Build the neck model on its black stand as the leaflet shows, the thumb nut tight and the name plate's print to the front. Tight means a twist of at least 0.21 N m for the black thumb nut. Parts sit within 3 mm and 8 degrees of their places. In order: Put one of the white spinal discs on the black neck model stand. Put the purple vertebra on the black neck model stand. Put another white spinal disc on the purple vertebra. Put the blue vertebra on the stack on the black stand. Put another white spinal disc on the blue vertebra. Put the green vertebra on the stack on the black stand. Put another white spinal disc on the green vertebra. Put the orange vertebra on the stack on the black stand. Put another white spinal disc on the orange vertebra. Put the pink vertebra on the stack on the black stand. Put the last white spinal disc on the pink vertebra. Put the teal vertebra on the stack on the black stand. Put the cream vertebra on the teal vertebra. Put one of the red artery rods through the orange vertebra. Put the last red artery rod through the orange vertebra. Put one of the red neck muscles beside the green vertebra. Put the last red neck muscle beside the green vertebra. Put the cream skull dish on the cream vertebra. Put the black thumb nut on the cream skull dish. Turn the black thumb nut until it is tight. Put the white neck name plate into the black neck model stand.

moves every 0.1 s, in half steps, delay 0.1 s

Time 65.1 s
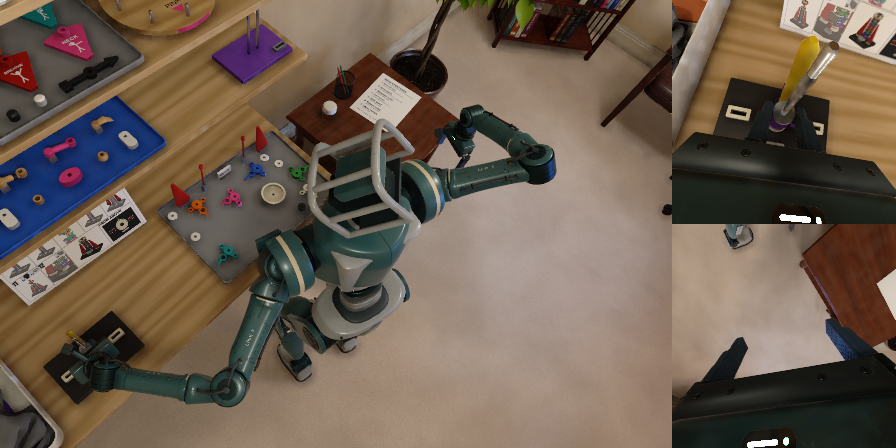C561 R651833500499600501461499592110e672745435 L384863336446571546566501576031e487818305

L502544500
L502526500
hold
hold
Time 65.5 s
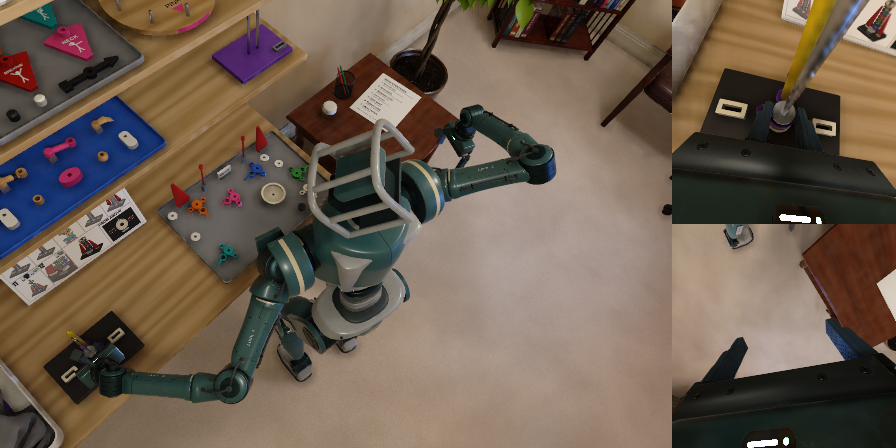C561 R651833500499600501461499592110e672745435 L384870336445569547565501576031e488821307

L500500500500500500500
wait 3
L500500500500500500514
L500500500500500500512
hold
hold
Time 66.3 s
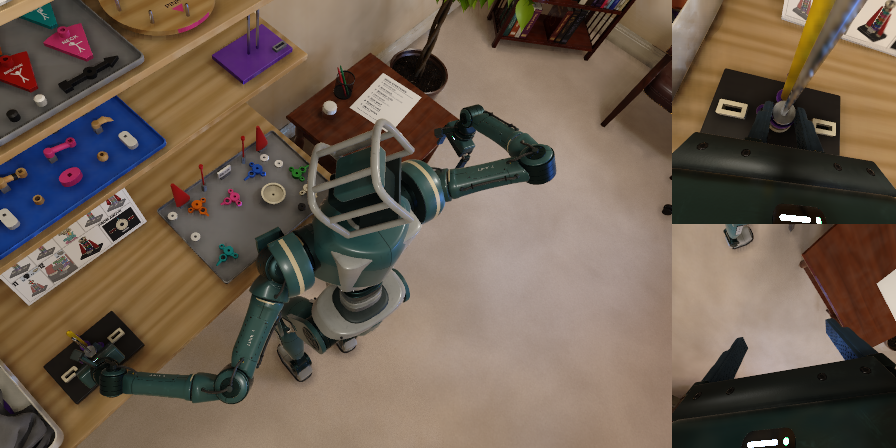C561 R651833500499600501461499592110e672745435 L384870336444569547565501576031e488821307

hold
hold
hold
hold
L506496496
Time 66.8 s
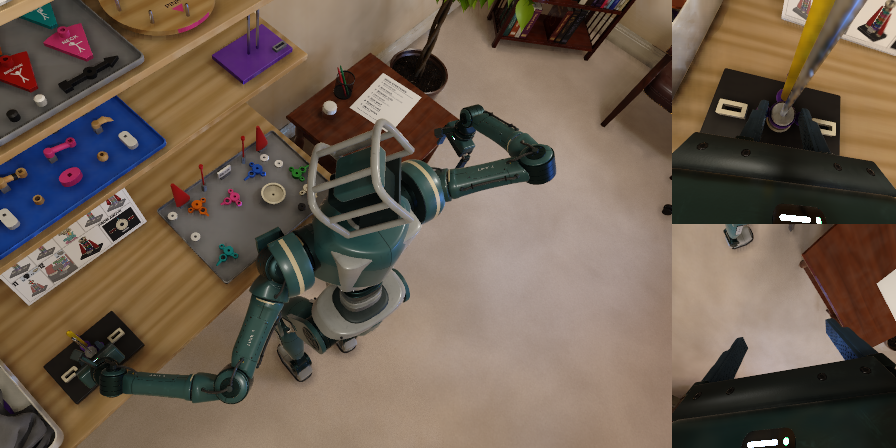C561 R651833500499600501461499592110e672745435 L384870336444569547565501576043e488821307

L521486482498500498500
L543476483498500496500e536462471
L569466507493500493500e547422454
L585466539489500489500e546390450
